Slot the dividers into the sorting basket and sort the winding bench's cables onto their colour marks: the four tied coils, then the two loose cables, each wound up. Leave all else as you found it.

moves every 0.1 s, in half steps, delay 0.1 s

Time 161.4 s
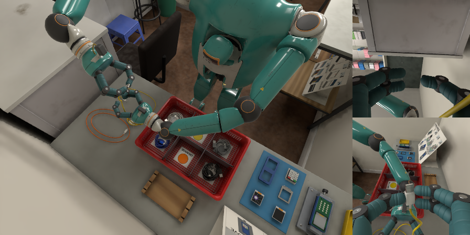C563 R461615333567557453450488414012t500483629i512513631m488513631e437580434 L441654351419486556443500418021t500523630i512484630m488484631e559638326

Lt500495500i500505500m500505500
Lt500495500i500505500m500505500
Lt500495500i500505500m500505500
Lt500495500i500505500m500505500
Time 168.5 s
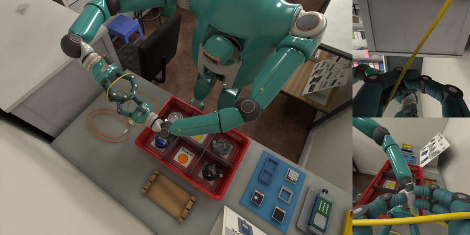C563 R462629336573546450455477414009t500485628i512511630m488511631e432612439 L441654351419486556443500418000t500499625i512504628m488504628e559638326

hold
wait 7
R513500521509494494500
R528504545518486487500
R539516568530480482500
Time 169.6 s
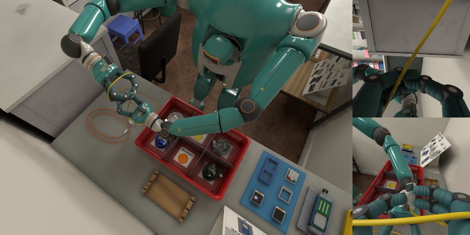C563 R463629338574546452456479412009t500485628i512511631m488512631e431612439 L441654351419486556443500418000t500499625i512504628m488504628e559638326

R546532581540474480500e499502510
R548548591550470487500
R542558596555466496500
R527566595558468513500
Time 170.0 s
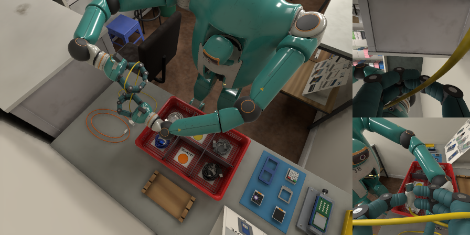C563 R472635355586547479472510405009t500485628i512511631m488512631e431612442 L441654351419486556443500418000t500499625i512504628m488504628e559639326

R510574592558468530500
R488570579552470547500
R470564566546470555500
R449550556539474562500e506466466
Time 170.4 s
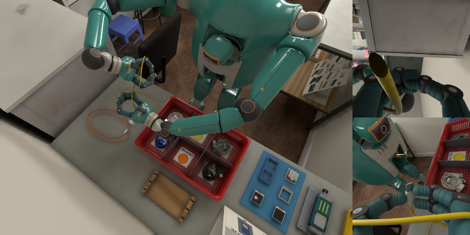C563 R474652378572565525486548413009t500485628i512511631m488512631e432610437 L441654351419486556443499418000t500499625i512504628m488504628e559638326

R432540548532476564500e506462472
R411526535527476564500e510446468
R395518522522478565500e514434460
R384500502512480567500e516440465
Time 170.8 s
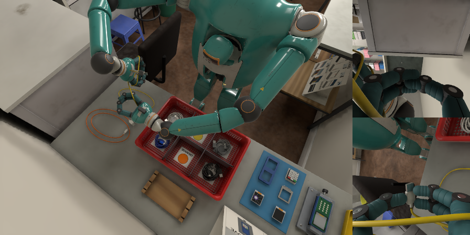C563 R456660388530580552476559423009t500485628i512511631m488512631e434598430 L441654351419486556443499418000t500499625i512504628m488504628e559638327

R383490484504478566500e513460470
R383478464491480565500
R386474447480480562500
R397472428467480555500
